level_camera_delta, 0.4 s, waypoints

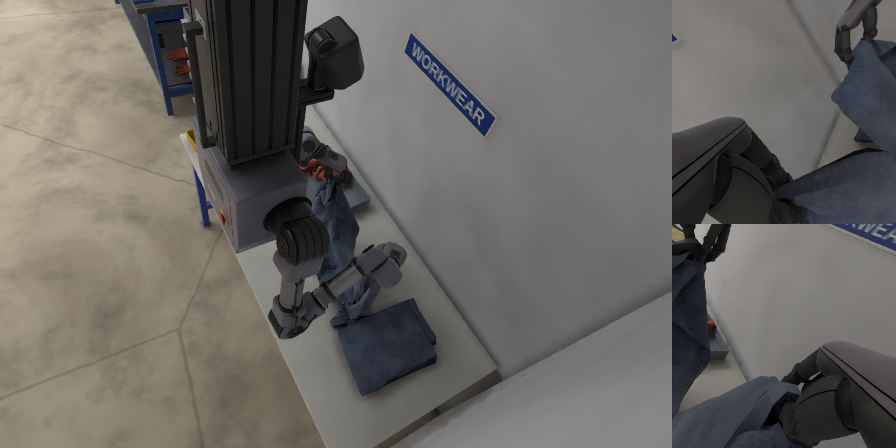R 367 1225 727, 10 97 24, 38 -26 89, 0, tips 23 61 116, 24 82 129, 5 47 125, -13 68 122, -33 69 110. L 197 1201 1033, 26 96 -6, -94 26 23, 2, tips 15 -32 124, 21 -49 125, 5 -49 127, -11 -45 121, -28 -48 109. Base. Camera 2415, 13 81 57, 99 -16 0

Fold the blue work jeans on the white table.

R500543500500500500500t497510494i500498500m500489494r500500500l500500500 L500543500500500500498t505461481i498521490m500513493r500503498l500499500 B500500500
